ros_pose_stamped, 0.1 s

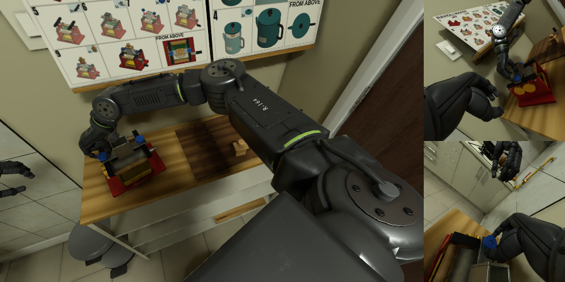R 596 17 139, 1 0 -100, 40 92 1, 14, tips 12 21 104, 13 58 106, 5 37 59, -8 34 53, -18 34 47. L 568 184 199, 23 -39 -89, -45 77 -46, 20, tips 12 -23 104, 18 -56 105, 3 -55 105, -10 -56 102, -23 -58 92. Base. Head -38 50. Camera 116 -46 611, 51 -40 -76, -62 -79 0
right_pose: {position: {x: 0.5964, y: 0.0167, z: 0.1391}, orientation: {x: 0.204, y: 0.979, z: 0.003, w: 0.003}}
right_gripper: {position: 0.0137}
right_thumb: {thumb_x: 0.0120, thumb_y: 0.0213, thumb_z: 0.1043}
right_index: {index_x: 0.0127, index_y: 0.0580, index_z: 0.1056}
right_middle: {middle_x: 0.0052, middle_y: 0.0374, middle_z: 0.0586}
right_ring: {ring_x: -0.0084, ring_y: 0.0344, ring_z: 0.0530}
right_little: {little_x: -0.0181, little_y: 0.0339, little_z: 0.0473}
left_pose: {position: {x: 0.5685, y: 0.1844, z: 0.1990}, orientation: {x: -0.256, y: 0.938, z: -0.226, w: 0.063}}
left_gripper: {position: 0.0198}
left_thumb: {thumb_x: 0.0122, thumb_y: -0.0230, thumb_z: 0.1041}
left_index: {index_x: 0.0177, index_y: -0.0555, index_z: 0.1054}
left_middle: {middle_x: 0.0034, middle_y: -0.0552, middle_z: 0.1048}
left_ring: {ring_x: -0.0105, ring_y: -0.0564, ring_z: 0.1022}
left_little: {little_x: -0.0230, little_y: -0.0578, little_z: 0.0919}
base: {forward: 0.0000, left: 0.0000, turn_left: 0.000}
head: {pan: -0.664, tilt: 0.868}

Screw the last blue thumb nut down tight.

right_pose: {position: {x: 0.5963, y: 0.0167, z: 0.1395}, orientation: {x: 0.205, y: 0.979, z: 0.003, w: 0.003}}
right_gripper: {position: 0.0200}
right_thumb: {thumb_x: 0.0127, thumb_y: 0.0168, thumb_z: 0.1042}
right_index: {index_x: 0.0132, index_y: 0.0620, index_z: 0.1056}
right_middle: {middle_x: 0.0051, middle_y: 0.0374, middle_z: 0.0578}
right_ring: {ring_x: -0.0084, ring_y: 0.0344, ring_z: 0.0531}
right_little: {little_x: -0.0181, little_y: 0.0339, little_z: 0.0466}
left_pose: {position: {x: 0.5685, y: 0.1844, z: 0.1990}, orientation: {x: -0.256, y: 0.938, z: -0.225, w: 0.063}}
left_gripper: {position: 0.0201}
left_thumb: {thumb_x: 0.0123, thumb_y: -0.0227, thumb_z: 0.1042}
left_index: {index_x: 0.0177, index_y: -0.0557, index_z: 0.1054}
left_middle: {middle_x: 0.0034, middle_y: -0.0554, middle_z: 0.1049}
left_ring: {ring_x: -0.0105, ring_y: -0.0571, ring_z: 0.1023}
left_little: {little_x: -0.0230, little_y: -0.0585, little_z: 0.0916}
base: {forward: -0.0001, left: 0.0000, turn_left: 0.000}
head: {pan: -0.662, tilt: 0.867}
